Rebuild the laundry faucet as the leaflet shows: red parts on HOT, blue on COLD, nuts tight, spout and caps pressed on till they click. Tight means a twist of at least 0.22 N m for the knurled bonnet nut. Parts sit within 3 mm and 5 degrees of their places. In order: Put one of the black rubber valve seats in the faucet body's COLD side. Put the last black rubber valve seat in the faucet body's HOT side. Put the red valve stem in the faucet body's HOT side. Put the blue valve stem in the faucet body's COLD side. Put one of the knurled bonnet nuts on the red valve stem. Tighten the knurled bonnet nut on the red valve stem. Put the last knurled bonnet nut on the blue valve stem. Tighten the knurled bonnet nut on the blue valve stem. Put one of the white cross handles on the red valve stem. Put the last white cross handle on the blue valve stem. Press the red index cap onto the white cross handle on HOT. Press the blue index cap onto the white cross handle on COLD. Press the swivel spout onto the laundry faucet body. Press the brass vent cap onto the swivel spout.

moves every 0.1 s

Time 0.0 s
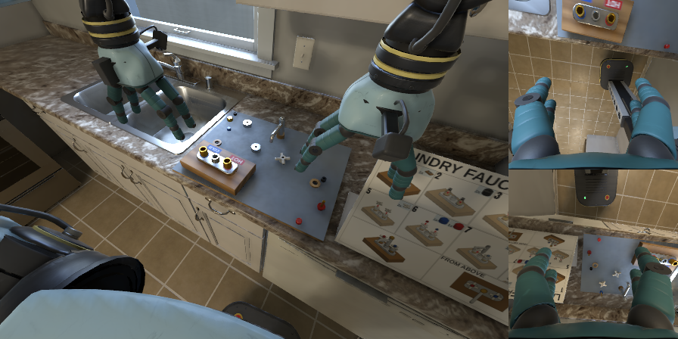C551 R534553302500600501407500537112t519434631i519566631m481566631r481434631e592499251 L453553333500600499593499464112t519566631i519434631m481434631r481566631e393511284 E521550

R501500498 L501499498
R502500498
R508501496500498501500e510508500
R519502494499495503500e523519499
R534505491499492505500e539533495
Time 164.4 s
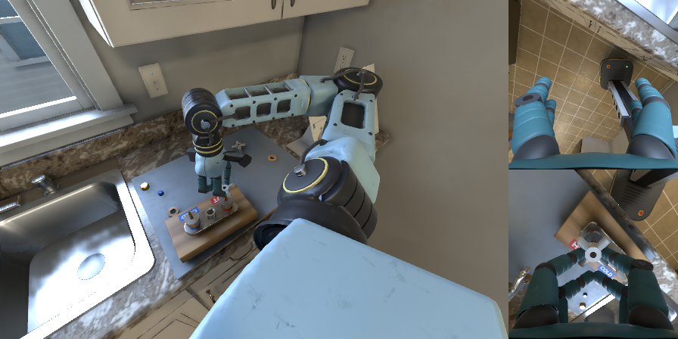C547 R474600333499600500481500402016t519484630i519516630m481506626r481494626e550545351 L397553197501600500545499589112t519566631i519434631m481434631r481566631e439512133 E437547

R501503499
R501505499
R501506499
R501507499
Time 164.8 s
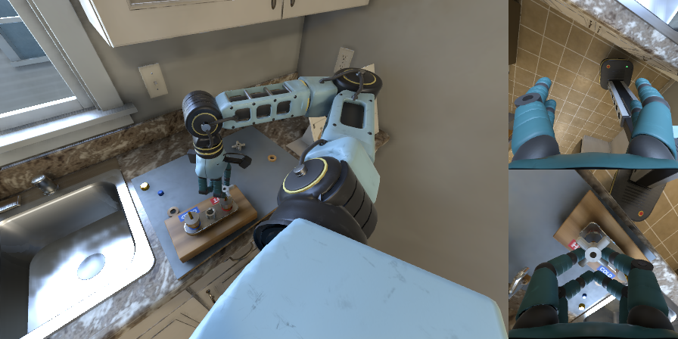C547 R474601333499600500482499402016t519484630i519516630m481506626r481494626e550545351 L397553197501600500545499589112t519566631i519434631m481434631r481566631e439512133 E437547

R501507499
R501507499
R501507499
R501507500
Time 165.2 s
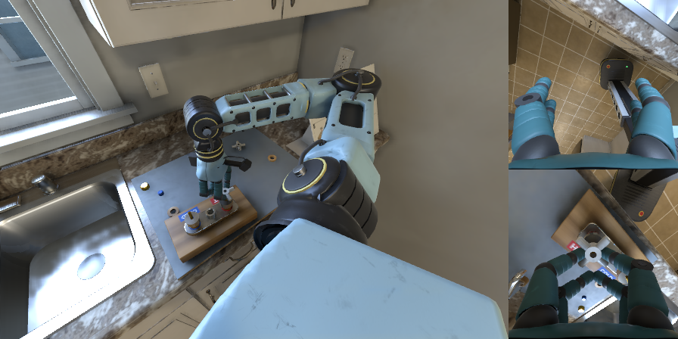C547 R474603333499600500482499402016t519484630i519516630m481506626r481494626e549545351 L397553197501600500545499589112t519566631i519434631m481434631r481566631e440512133 E437547

R501507500
R501507499
R501507499
R501507499
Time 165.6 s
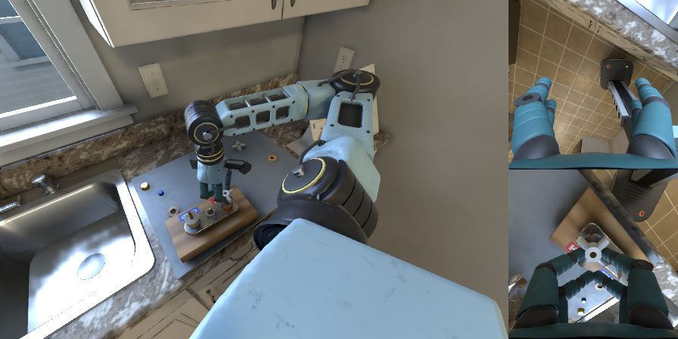C547 R474606333499600500482499402016t519484630i519516630m481506626r481494626e549546352 L397553197501600500545499589112t519566631i519434631m481434631r481566631e440512133 E437547

R501507500
R501506500
hold
R501502499
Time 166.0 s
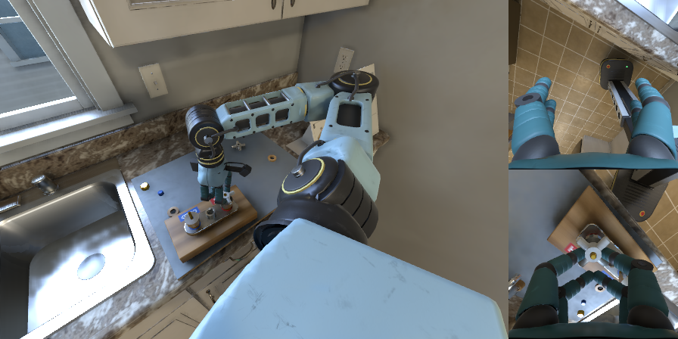C547 R474608333499600500482499402016t519484630i519516630m481506626r481494626e549546352 L397553197501600500545499589112t519566631i519434631m481434631r481566631e440512133 E437547

hold
hold
hold
Rt500509497i500485495m500495498r500505498
Rt500503499i500495498m500498499r500502499
